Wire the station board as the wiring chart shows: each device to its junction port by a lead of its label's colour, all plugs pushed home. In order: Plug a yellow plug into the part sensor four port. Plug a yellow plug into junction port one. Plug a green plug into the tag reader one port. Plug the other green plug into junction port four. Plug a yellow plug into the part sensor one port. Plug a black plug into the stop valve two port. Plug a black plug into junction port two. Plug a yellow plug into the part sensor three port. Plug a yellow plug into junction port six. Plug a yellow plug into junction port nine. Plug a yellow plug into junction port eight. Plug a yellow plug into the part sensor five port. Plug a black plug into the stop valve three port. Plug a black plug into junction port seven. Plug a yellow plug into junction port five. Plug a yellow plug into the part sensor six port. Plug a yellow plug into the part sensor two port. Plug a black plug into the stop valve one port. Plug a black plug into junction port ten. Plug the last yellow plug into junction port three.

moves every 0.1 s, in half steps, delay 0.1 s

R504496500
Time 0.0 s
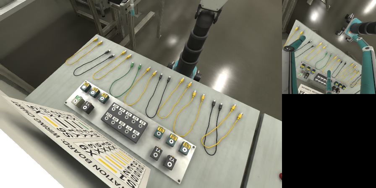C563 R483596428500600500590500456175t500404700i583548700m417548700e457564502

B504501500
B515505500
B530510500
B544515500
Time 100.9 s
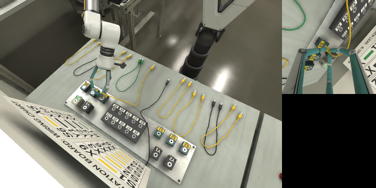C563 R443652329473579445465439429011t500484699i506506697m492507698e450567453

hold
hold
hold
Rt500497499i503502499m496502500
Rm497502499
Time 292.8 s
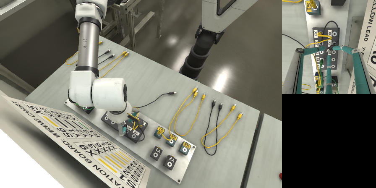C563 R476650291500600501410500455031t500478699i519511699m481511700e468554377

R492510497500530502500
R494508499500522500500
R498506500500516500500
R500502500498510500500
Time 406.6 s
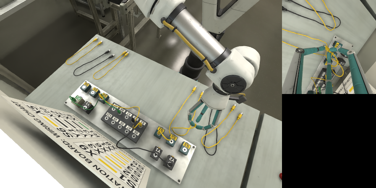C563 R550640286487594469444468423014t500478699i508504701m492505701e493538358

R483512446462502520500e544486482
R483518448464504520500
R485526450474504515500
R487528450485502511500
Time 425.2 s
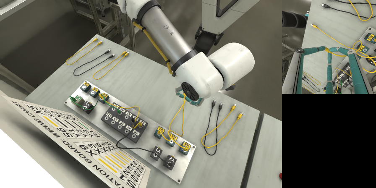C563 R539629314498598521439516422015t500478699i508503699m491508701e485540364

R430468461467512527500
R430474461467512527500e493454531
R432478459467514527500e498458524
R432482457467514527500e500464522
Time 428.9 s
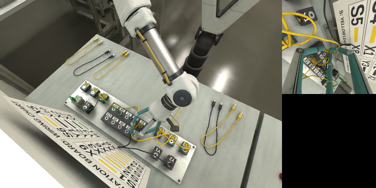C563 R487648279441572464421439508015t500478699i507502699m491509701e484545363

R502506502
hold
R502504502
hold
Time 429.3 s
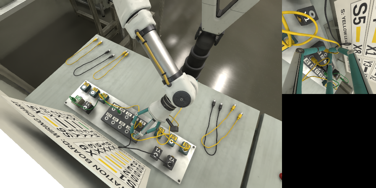C563 R487649279441572464421439508015t500478699i507502699m491509701e484545363

R502504500
R502502500
hold
R502502502
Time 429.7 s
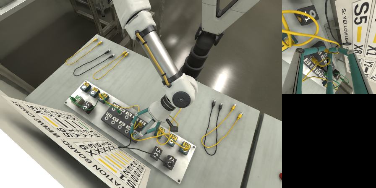C563 R487650279441572464421439508015t500478699i507502699m492510701e484546362

R502502500
R502504500
hold
hold
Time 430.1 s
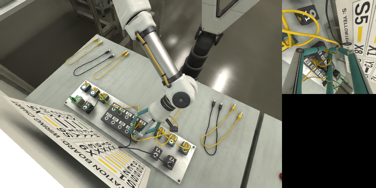C563 R487650279441572464421439508015t500478699i507502699m492511701e484546362

hold
R502498502
hold
hold
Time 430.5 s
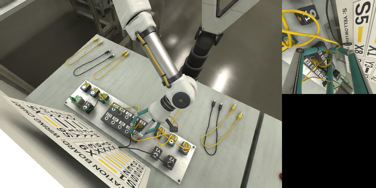C563 R487650279441572464421439508015t500478699i507502699m493511701e484546362

R502498500
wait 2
R504502502
R506506503
R508508505
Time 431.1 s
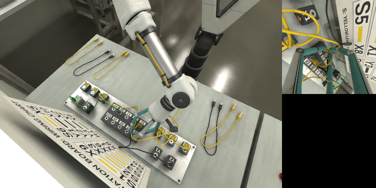C563 R487650279441572464421439508015t500478699i507502699m492511701e484546362

R508510503
R506510503
R506510503
R504510502
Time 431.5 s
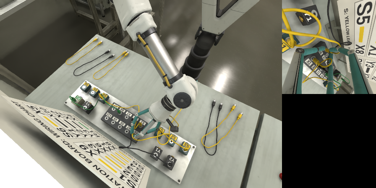C563 R488651280441572464421439508017t500478699i508503699m494513700e484547362

R504508502
Ri495499498
hold
Ri494499499m502493499
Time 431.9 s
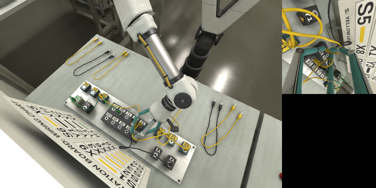C563 R488652280441572464421439508018t500478699i509504699m494513700e485547362

hold
hold
R502510502
R504512502
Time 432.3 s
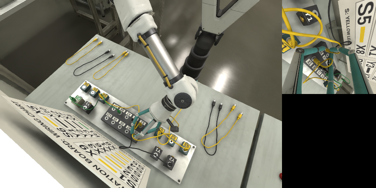C563 R488652280441572464421439508018t500478699i509504699m494514700e485547362

R504514502
R504514502
R504514502
R504514504
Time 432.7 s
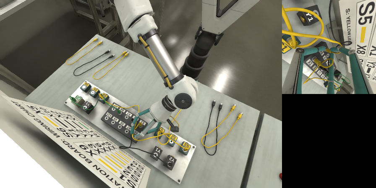C563 R488652280440572463421439508020t500478699i510506700m495515700e485548361

R504516504
hold
hold
hold
R500506500
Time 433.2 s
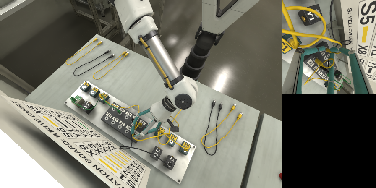C563 R488653280440571463421439508020t500478699i510506700m495515700e485548361

R496502498
R494496497
R492494497
R494492497
R496492498
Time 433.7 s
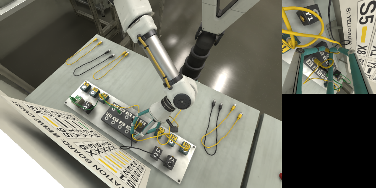C563 R488653280441572464421439508017t500478699i508503699m493512700e485548362

R498492498
R500492500
R500492500
hold
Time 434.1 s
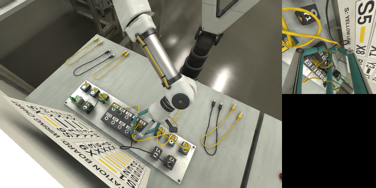C563 R487652279441572464421439508014t500478699i506500699m492509701e484547362

Rm504497499
Rm504496499
Rm503496499
hold
Rm504496498
R502496502
R502494502
R502492500
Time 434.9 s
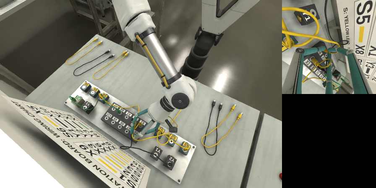C563 R487651279441572464421439508013t500478699i505499698m490507701e484547362

hold
R502494500
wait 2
Ri503502499m496502500
Rm496503500
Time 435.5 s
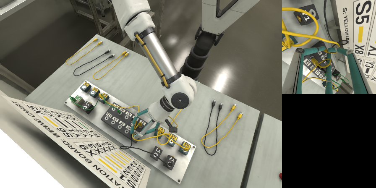C563 R487651279441572464421439508013t500478699i505499698m490506701e484547362

Rm496503500
Ri504503500m499501500
Ri505504501m501499500
Ri506504501
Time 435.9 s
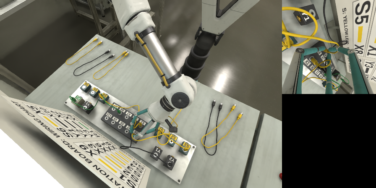C563 R487651279441572464421439508018t500478699i508500697m486508701e484547362

Ri504504502
Ri503504502m500500499
hold
Ri501503501
hold
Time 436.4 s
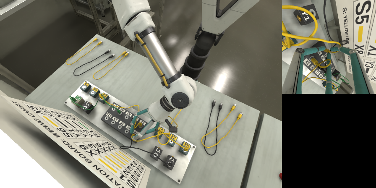C563 R487651279441572464421439508020t500478699i512506699m488507699e484547362

hold
R508484505
R517466512
R536440522
R551420531
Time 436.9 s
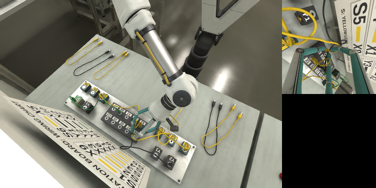C563 R488648280441572464421439508021t500478699i512507699m487507700e484545363

R561416536507494493500
R560422538516490485500i501500500m499500500
R554432538522484478500
R554442538525482472500
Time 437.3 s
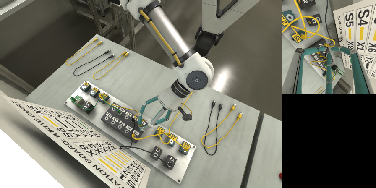C563 R498635286446576465418443502022t500478699i513508699m487508700e483537367

R556450538527480471500
R558458538527480469500
R560464538527478471500
R560470538527478469500
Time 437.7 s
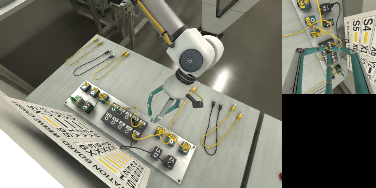C563 R508628293464589472410459484022t500478699i513508699m487507700e478533374

R562478540527478471500
R562486544527480469500e481518512
R564492545527480471500
R564494543527480469500
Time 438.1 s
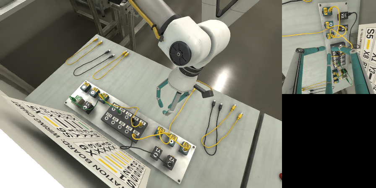C563 R519625301483597484408478468022t500478699i513507699m487507700e474535377

R566500541527478471500
R564508541529478469500
R562514540527478471500
R562520540527480469500
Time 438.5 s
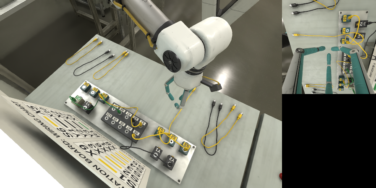C563 R531626309501600499411501455022t500478699i513507699m487507700e473540376

R560524540527480471500
R560530540527480471500
R558534538527478471500
R556540538527478469500
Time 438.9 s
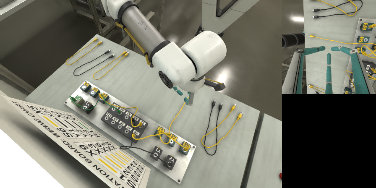C563 R542630317518597516419523446022t500478699i513507699m487507700e472549373

R551544535527478469500e508568477
R549550533527480469500
R545554533527480471500
R545556533527480471500
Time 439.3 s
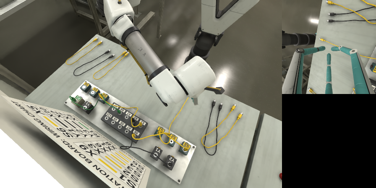C563 R551638324531589534433546442022t500478699i513507699m487507700e474560369

R545562533527478471500
R543566533527478471500
R541570530527478471500
R539570528525480470500e544586478
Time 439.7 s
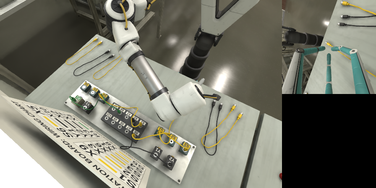C563 R558647330540575552450566444022t500478699i513507699m487507700e478574364

R536566526521484476500
R530556523514490483500
R524546519507494493500
R516534516
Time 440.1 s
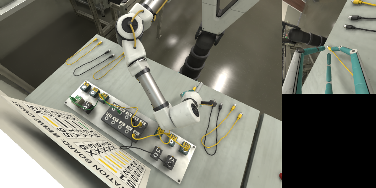C563 R565658336544562565465578449022t500478699i513507699m487507700e486589361

R511522509
R507514507500500500500
hold
hold
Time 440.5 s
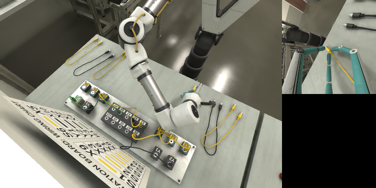C563 R566661337544562565465579449022t500478699i513507699m487507700e486591361

hold
hold
R503506514500498500500
R501514526
R501522530
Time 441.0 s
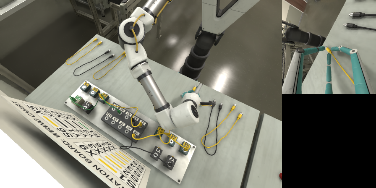C563 R566662338544562565466579449022t500478699i513507699m487507700e486591361

R500522524
R501520514
R501514506
R502510500
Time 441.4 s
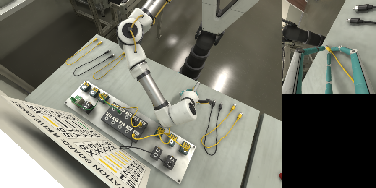C563 R565666342544562566466579449022t500478699i513507699m487507700e485594364

hold
hold
R502500500
hold
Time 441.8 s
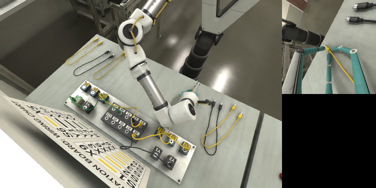C563 R565667341544562566466579449022t500478699i513507699m487507700e485594363

hold
Rm500501500
Ri500501500m500502500
Ri500502501m500503500
R502500500
Ri500503501m500504501
R502502500
Ri500504501
hold
R502502502500498502500i501505500
Ri501506500
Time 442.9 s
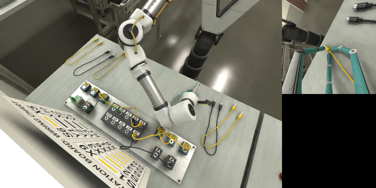C563 R565667341544561566466579449022t500478699i513507700m487507699e485594363

hold
Ri497499501m503498501
hold
Ri496499501m504499501
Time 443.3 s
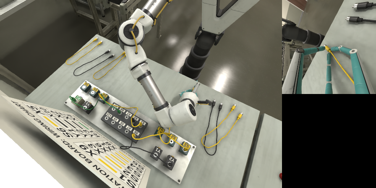C563 R565667341543562566466579448020t500478699i512506700m488506700e486594363

Ri496500501m505499500
Ri495500500m506500499
Ri494500500m507500499
Ri493501499m507500498
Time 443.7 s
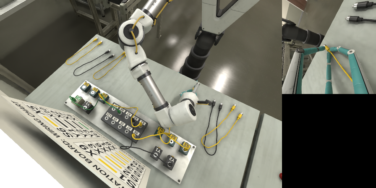C563 R565668341543562566466579448015t500478699i509504701m492504700e486594363

Ri492501497
Ri493503498m506502498
Rm505503498
Ri493502498
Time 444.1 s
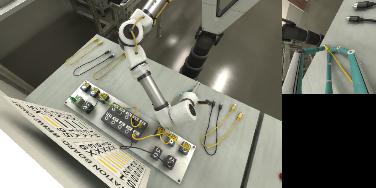C563 R565668341543562566466579448015t500478699i508505700m492505700e486594363

hold
Rm506501499
hold
R502496500
R498484496
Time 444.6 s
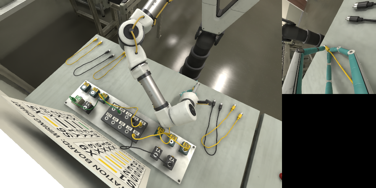C563 R565668341543562566466579448015t500478699i508505700m491505700e486594363

R493466489498502502500
R482436482491504511500e476444502
R472412475482506520500e465412505
R463398472475508528500
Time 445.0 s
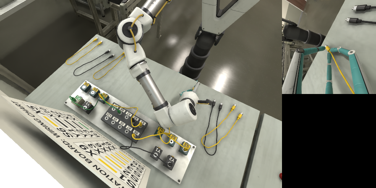C563 R564663340542563565464577448016t500478699i508507700m491507701e484591363

R455396471471510531500
R443402470470510533500
R433410471472510533500
R424420474473510531500
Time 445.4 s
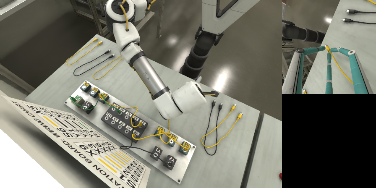C563 R555648334533579551449561439016t500478699i508507700m491507701e477573366

R420430476473508531500e470410539
R414440477470508533500
R410448477472508533500
R408456475472510533500
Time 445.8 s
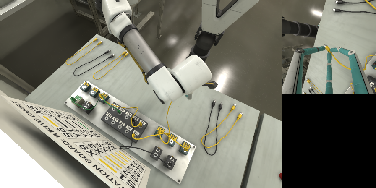C563 R540636328520591535436539434016t500478699i508507700m491507701e472557372

R406460474472510533500
R406466474470510533500
R406468474470508533500
R406470472470510533500
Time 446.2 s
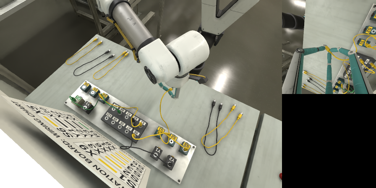C563 R523630322503598519427515433016t500478699i508507700m491507701e468547379

R407472470470510533500
R405476464470510533500e488464537
R406482460470508533500
R406488458470508533500
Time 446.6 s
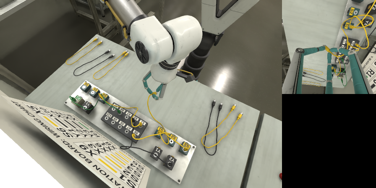C563 R505626316485599502423490437016t500478699i508507700m491507701e465541386

R406496458470510533500
R406506460470510533500
R403516462470510533500
R407528466470510533500
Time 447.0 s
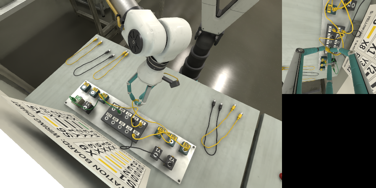C563 R487625308467593487424465445016t500478699i508506700m491507701e464538390

R410540471472508533500
R416556471477506526500
R424566472484504518500e493534491
R442572474489504511500e495538485
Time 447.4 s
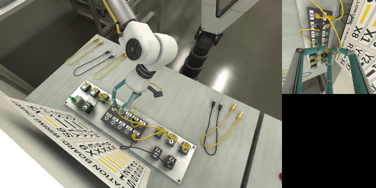C563 R470631301450583475430444456016t500478699i508506700m491508701e463540391

R464570478e500536480
R485560484
R495544491
R501526494500498500500
